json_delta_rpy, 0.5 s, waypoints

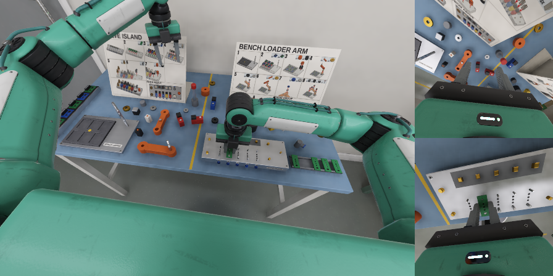R 443 -33 52, 0 0 -100, 0 -100 0, 21. L 713 245 243, 0 0 -100, 44 -90 0, 60. Base. Camera 129 11 548, 58 8 -81, 14 -99 0

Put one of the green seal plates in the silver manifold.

{"right": {"position": {"x": 0.3, "y": 0.8, "z": -11.4}, "rotation": {"roll": 0.0, "pitch": -0.1, "yaw": 0.0}, "grip": 0.10}, "left": {"position": {"x": 0.1, "y": -0.6, "z": 0.1}, "rotation": {"roll": 0.1, "pitch": 0.0, "yaw": 0.0}}, "base": {"forward": 0.0, "left": -0.1, "turn_left": 0.0}}
